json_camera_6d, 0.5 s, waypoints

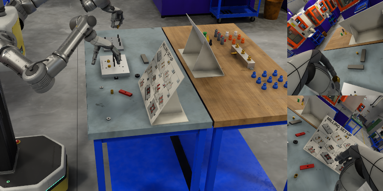R -191 -174 1700, -1 84 54, 99 -8 14, 104, tips 9 -10 133, 25 112 135, 7 113 135, -11 113 131. L -157 -415 2035, 3 82 58, -61 47 -64, 6, tips 17 -35 122, 19 -67 124, 7 -48 70, -11 -45 62. Base. Camera 1035, 0 -84 -54
{"right": {"position": [-0.191, -0.174, 1.700], "rotation": [-0.165, -0.535, 0.828, 0.986, -0.084, 0.143], "gripper": 0.104, "thumb": [0.009, -0.010, 0.133], "index": [0.025, 0.112, 0.135], "middle": [0.007, 0.113, 0.135], "ring": [-0.011, 0.113, 0.131]}, "left": {"position": [-0.157, -0.415, 2.035], "rotation": [0.794, 0.334, -0.507, -0.607, 0.472, -0.639], "gripper": 0.006, "thumb": [0.017, -0.035, 0.122], "index": [0.019, -0.067, 0.124], "middle": [0.007, -0.048, 0.070], "ring": [-0.011, -0.045, 0.062]}, "base": [0.000, 0.000, 0.000]}

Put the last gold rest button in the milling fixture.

{"right": {"position": [-0.191, -0.174, 1.700], "rotation": [-0.166, -0.535, 0.828, 0.986, -0.084, 0.143], "gripper": 0.104, "thumb": [0.009, -0.010, 0.133], "index": [0.025, 0.112, 0.135], "middle": [0.007, 0.113, 0.135], "ring": [-0.011, 0.113, 0.131]}, "left": {"position": [-0.153, -0.249, 2.109], "rotation": [0.759, 0.355, -0.546, -0.651, 0.454, -0.609], "gripper": 0.000, "thumb": [0.017, -0.038, 0.121], "index": [0.019, -0.062, 0.121], "middle": [0.007, -0.048, 0.070], "ring": [-0.010, -0.045, 0.063]}, "base": [0.000, 0.000, 0.000]}
